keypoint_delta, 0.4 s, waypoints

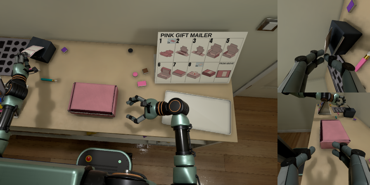R -40 853 230, -84 54 12, 10 -6 99, 44, tips 0 -31 145, 12 30 146, -12 30 147. L -594 868 520, -19 26 95, 5 97 -26, 0, tips 0 8 145, 12 -6 146, -12 -6 147. Base. Camera 1004, 0 94 34, 100 0 0

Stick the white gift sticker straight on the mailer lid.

R500500499t500501500i500500500 L516430406505532486504534492t500496498i500503499m500503499 B500500500
